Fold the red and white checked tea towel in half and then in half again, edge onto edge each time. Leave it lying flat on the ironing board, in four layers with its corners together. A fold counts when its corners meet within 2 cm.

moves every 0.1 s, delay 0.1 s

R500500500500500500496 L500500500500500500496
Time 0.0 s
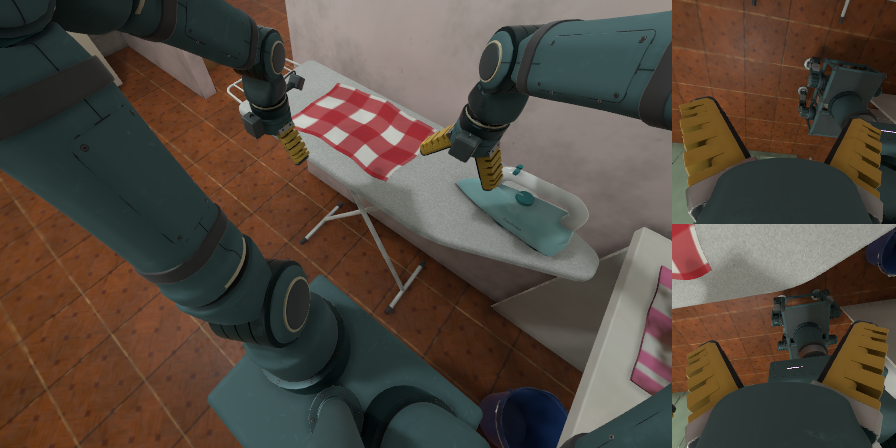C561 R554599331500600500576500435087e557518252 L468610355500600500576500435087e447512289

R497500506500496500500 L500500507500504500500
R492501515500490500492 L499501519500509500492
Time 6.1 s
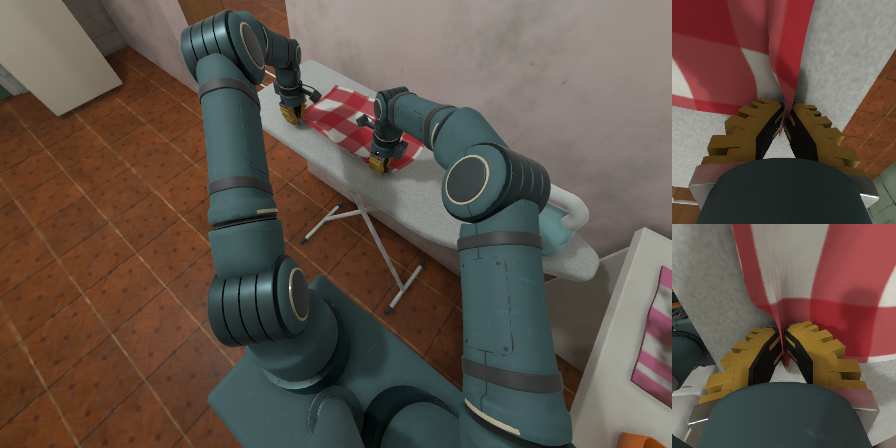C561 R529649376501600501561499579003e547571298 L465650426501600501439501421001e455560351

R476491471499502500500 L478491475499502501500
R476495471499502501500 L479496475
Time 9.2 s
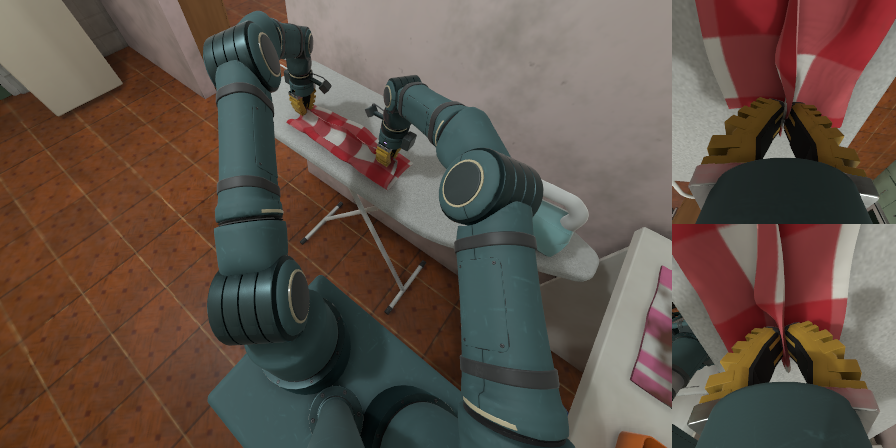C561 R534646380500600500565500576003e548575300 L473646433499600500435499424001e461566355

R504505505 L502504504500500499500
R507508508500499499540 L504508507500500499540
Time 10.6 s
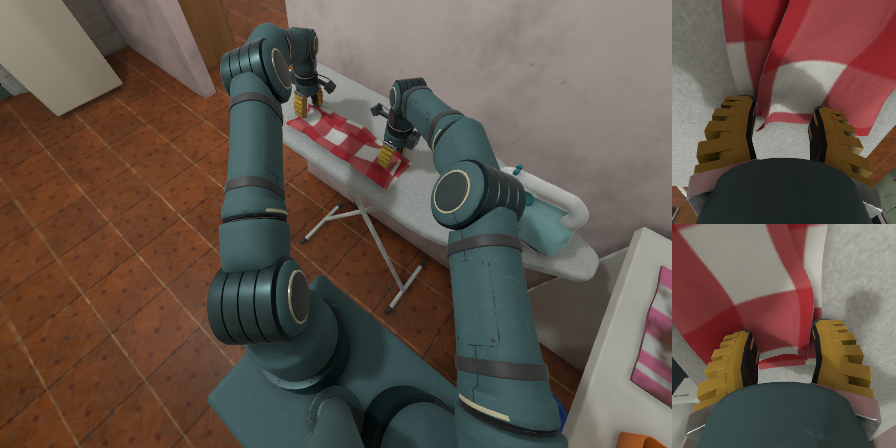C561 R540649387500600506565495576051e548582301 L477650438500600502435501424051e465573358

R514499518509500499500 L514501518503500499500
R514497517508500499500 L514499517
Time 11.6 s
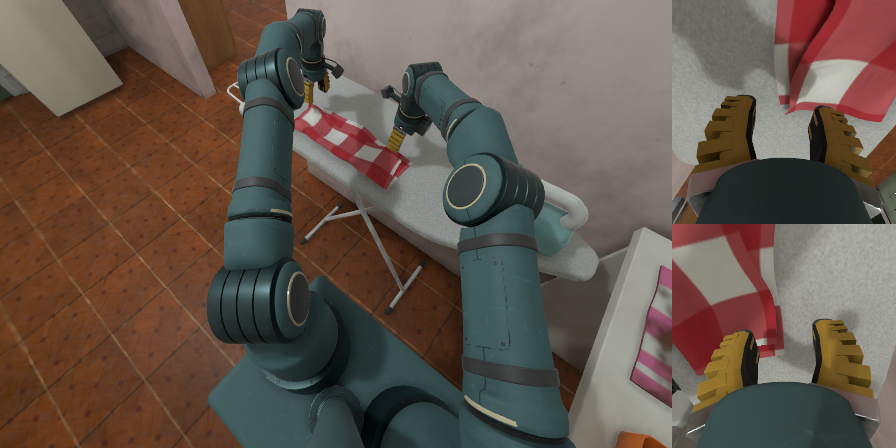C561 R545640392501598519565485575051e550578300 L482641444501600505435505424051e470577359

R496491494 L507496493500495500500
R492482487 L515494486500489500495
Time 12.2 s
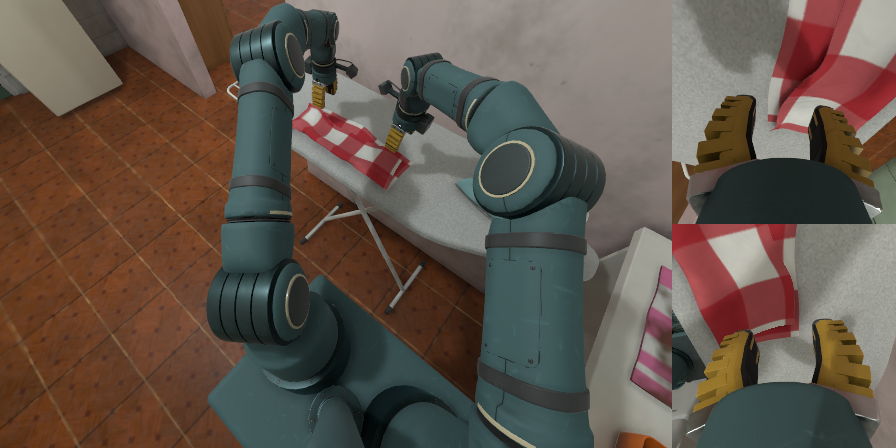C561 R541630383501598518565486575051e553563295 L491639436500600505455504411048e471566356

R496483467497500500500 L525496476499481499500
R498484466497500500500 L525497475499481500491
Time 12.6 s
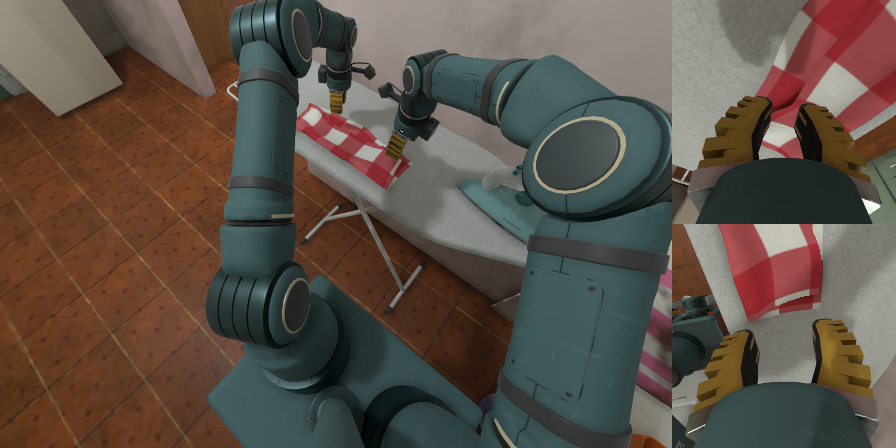C561 R539623369501599515565488575051e556547286 L501637425499600503482503402025e475556351

R503489464497500501500 L525499476500481499500
R504489463497500500500 L525500475499481499491
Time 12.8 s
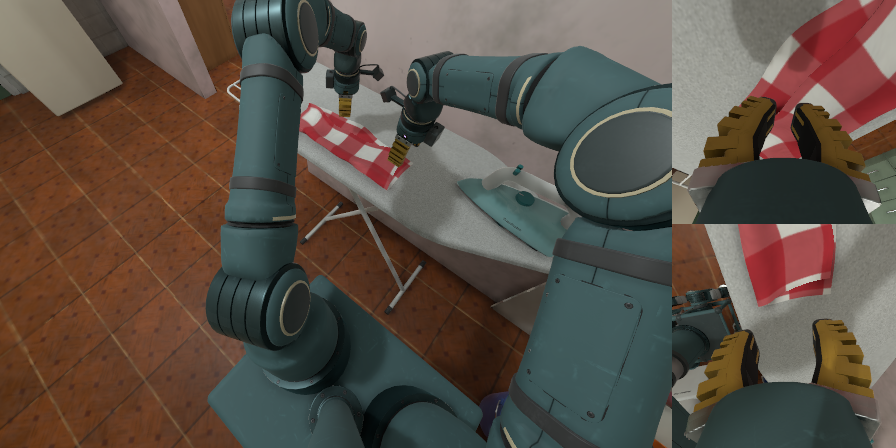C561 R540621362500599513565490576051e558541281 L507637420499600503495503400018e478552349

R506490464497500500500 L525500476499481499500
R507492466497500500500 L524501477499481500496
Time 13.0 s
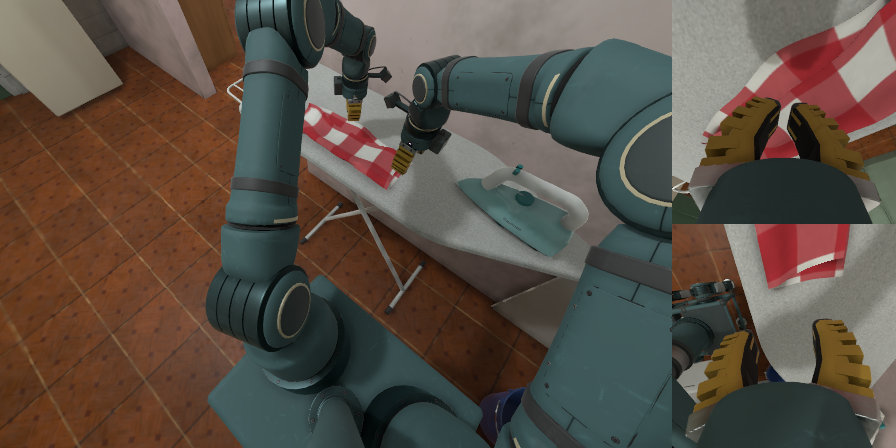C561 R541619354501599511565491576051e560536276 L512637415500600503509503400010e480549347

R510494465497500500500 L525502476499481500500
R511494464497500500500 L526503476499481500495
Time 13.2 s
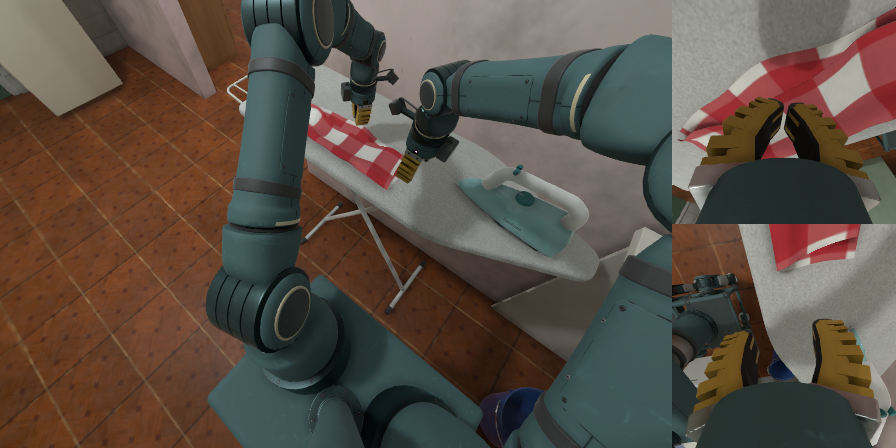C561 R542617347500600509565493576051e562532270 L517637410499600502523502403004e483546345

R514494465497500500500 L525504476499481499500
R515495467497500500500 L524506476499481499500
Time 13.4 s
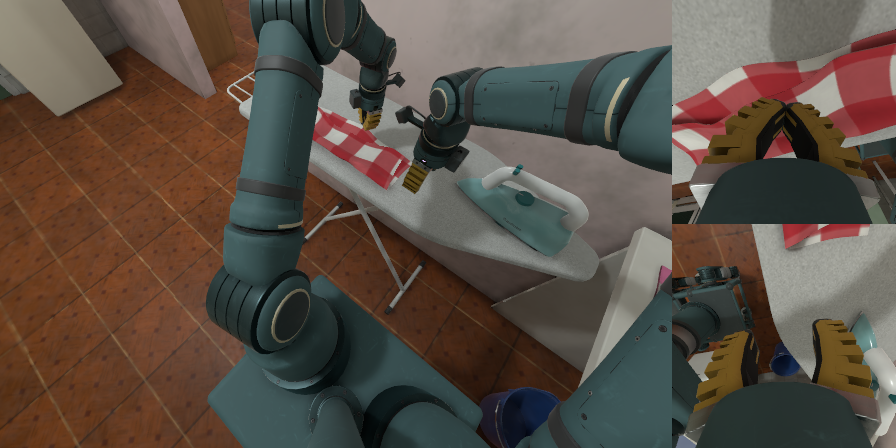C561 R545616339500600508565494576051e564528265 L522638405499600501537502407000e487544343

R517497468497500500500 L524507477499481500500
R519497469497500500500 L524508477499481500500
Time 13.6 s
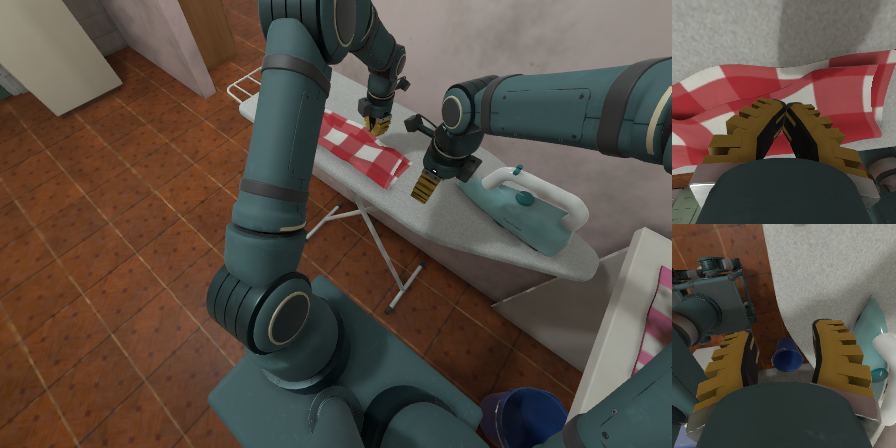C561 R548615332500600506565495576051e566524260 L527639400500600501549501413000e490543341

R522497470497500500500 L523512478500481500500
R523498472497500500500 L521515480500482499500
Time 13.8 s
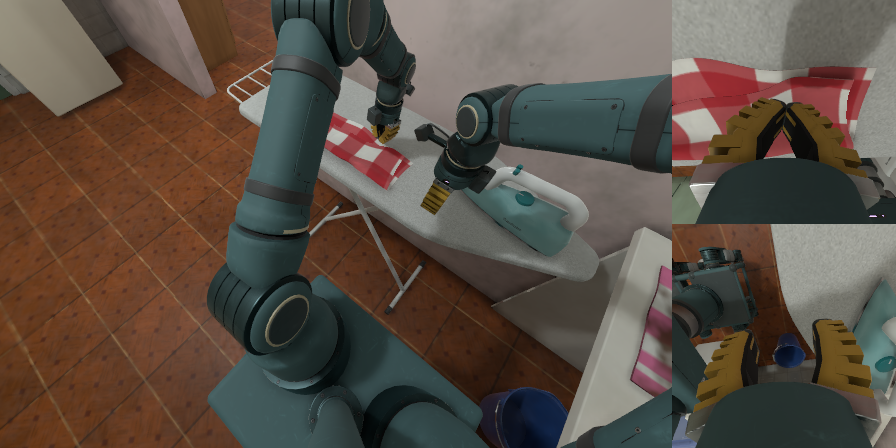C561 R552614326500600504565497576051e568522254 L532641395499600500561500421000e494542339

R521499477497500500500 L516517485499484499500
R517500483 L511516490499488500500
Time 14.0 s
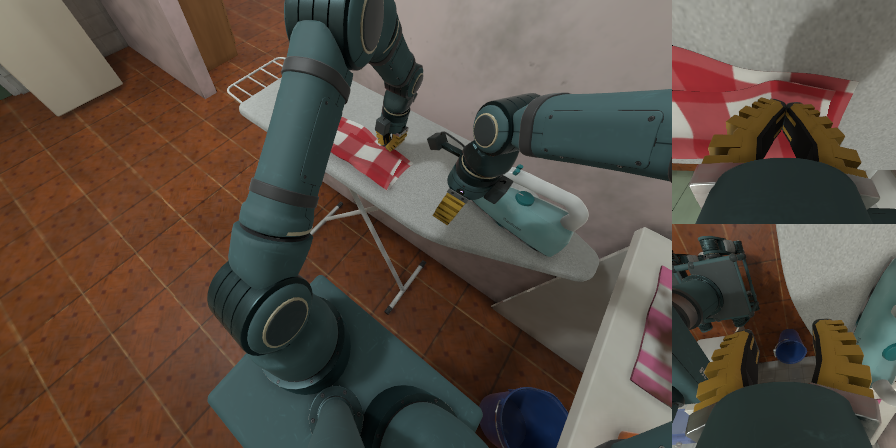C561 R557614320500600502565498576051e570520250 L537645391500600500571500429000e498542338

R509500491 L505510495500493500500
R503500497499500500500
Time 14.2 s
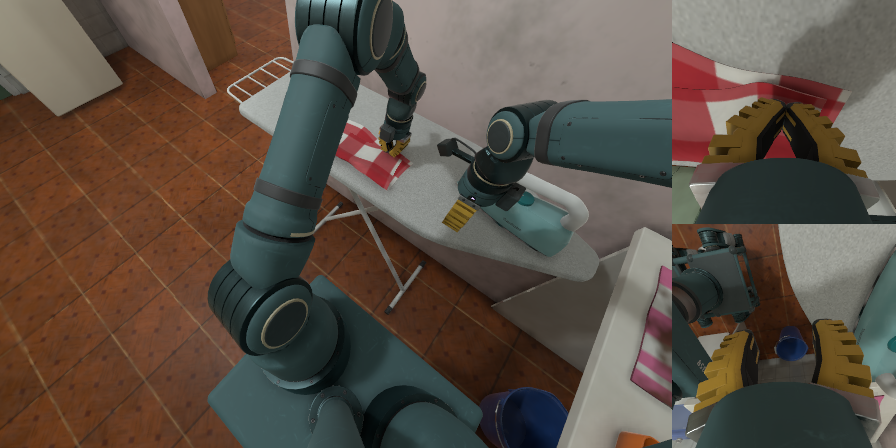C561 R560614317500600501565499576051e572520246 L539648389500600500576500435000e501544338

L499500500
hold
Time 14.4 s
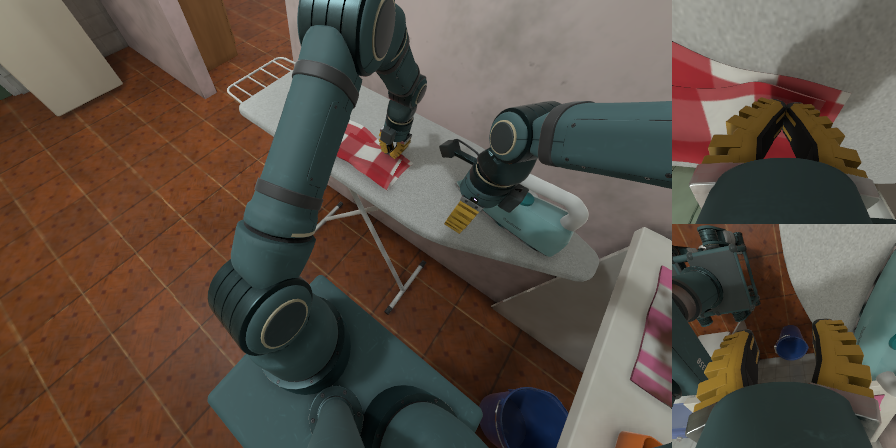C561 R561614316500600500565500576051e572519246 L539648389500600500577500436000e501544338

hold
hold
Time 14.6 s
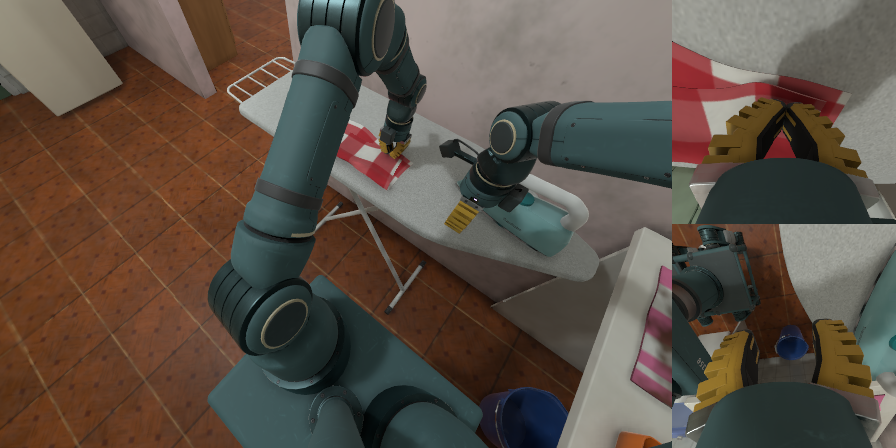C561 R561614316500600500565500576051e572520246 L538648389500600500577500436000e501544338

L501506500
L501512500
R500500500 L501513500
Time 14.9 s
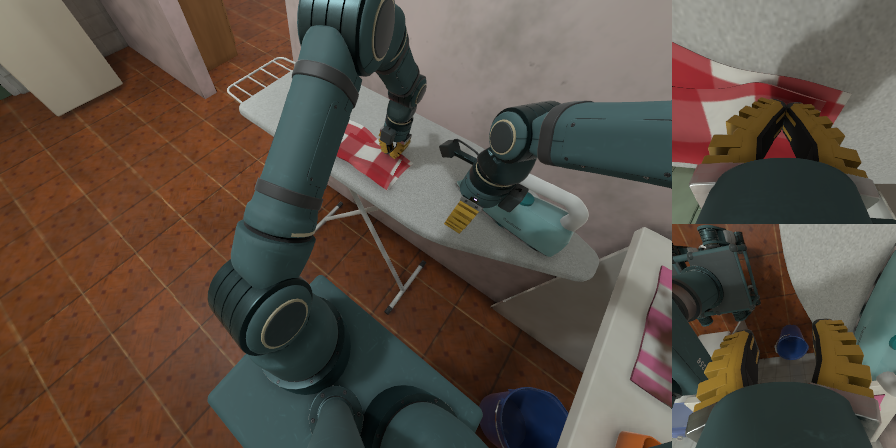C561 R561614316500600500565500576051e573520246 L539649389500600500577500436000e502544338

L500508500
L500503499
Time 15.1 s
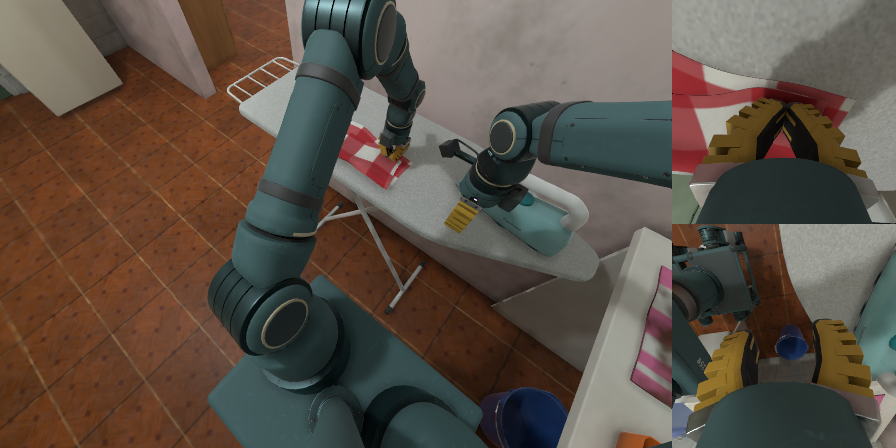C561 R560614316500600500565500576051e572520246 L539652389500600500577500436000e502546339

hold
L503502497
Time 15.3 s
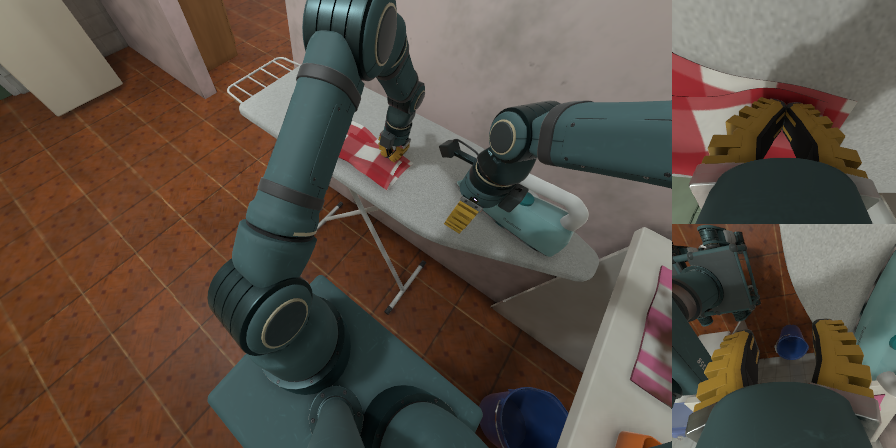C561 R561614316500600500565500576051e572520246 L539652389500600500577500436000e502546339

L507502495
L509502493
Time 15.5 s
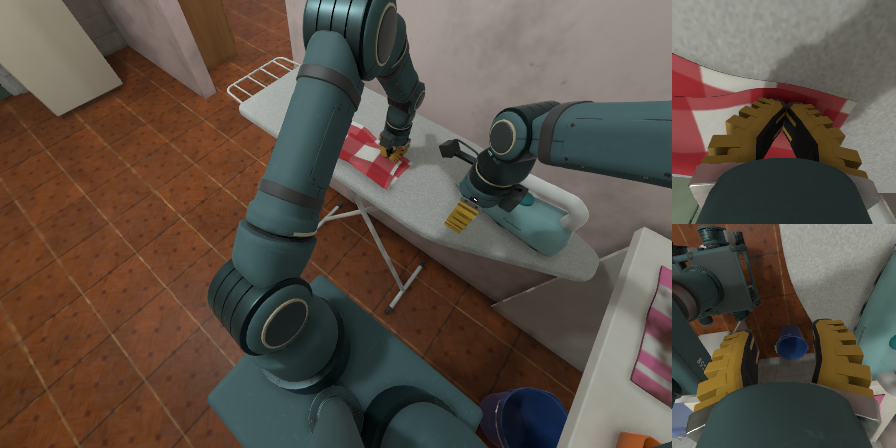C561 R561614316500600500565500576051e572520246 L539652389500600500577500436000e503546339

L509502494
L506502496
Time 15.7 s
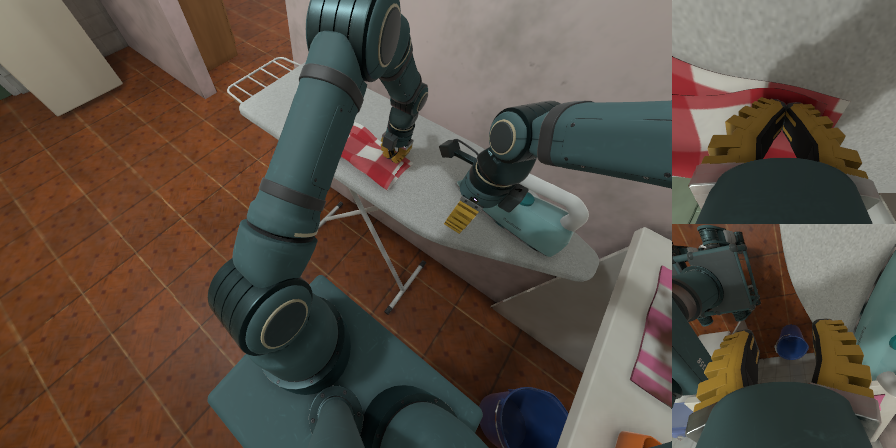C561 R561614316500600500565500576051e572520246 L541652388500600500577500436000e504546338

L503501497
L502495498
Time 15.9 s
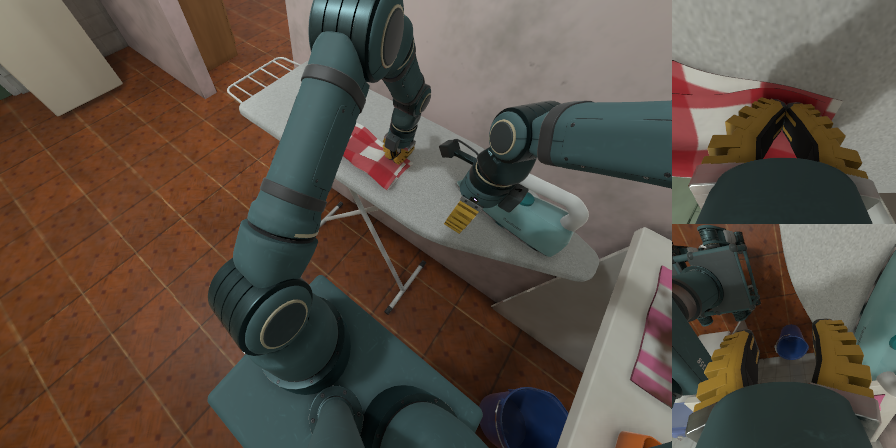C561 R561614316500600500565500576051e572520246 L542652387500600500577500436000e504546338

L501489498500500500540
L499485494500499500540
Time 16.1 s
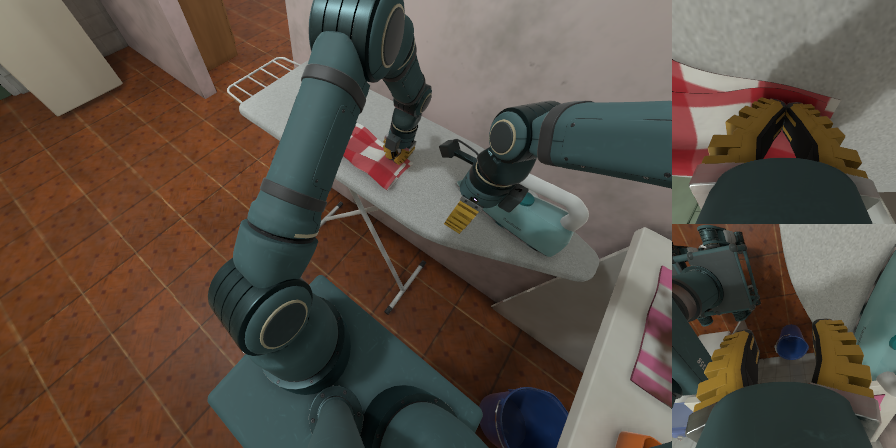C561 R561614316500600500565500576051e572520246 L542652387500600500577500436000e504545338

L497485488500499501540
L496490482501500501540
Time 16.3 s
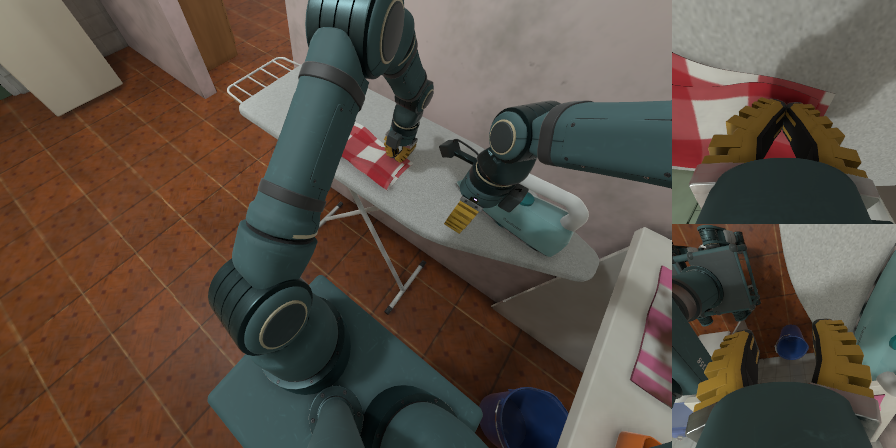C561 R561614316500600500565500576051e572520246 L542649386500600500577500436000e503543336

L496497478501501501540
L496504481500500501535
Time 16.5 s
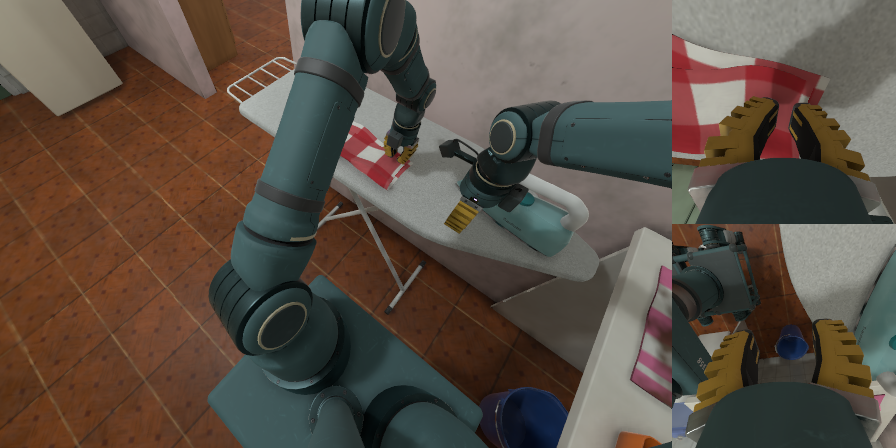C561 R561614316500600500565500576051e572520246 L541646382499600501577501436025e503540334

L497508486500500501500
L499507493
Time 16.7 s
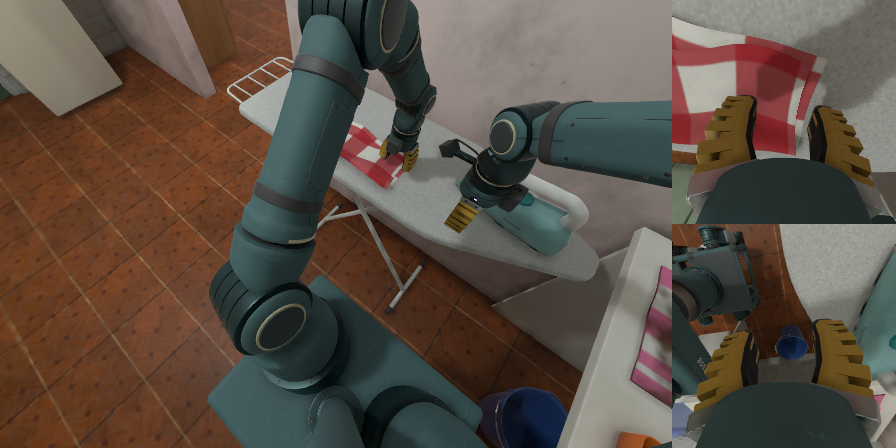C561 R561614316500600500565500576051e572520246 L540647378499600501577502436060e503538332

hold
hold
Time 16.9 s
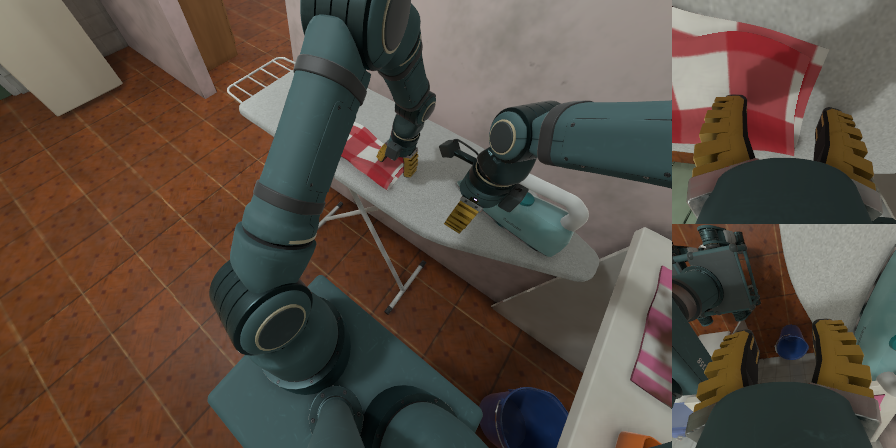C561 R560614316500600500565500576051e572520246 L540648376498600501577502436062e503538331

hold
L499505501
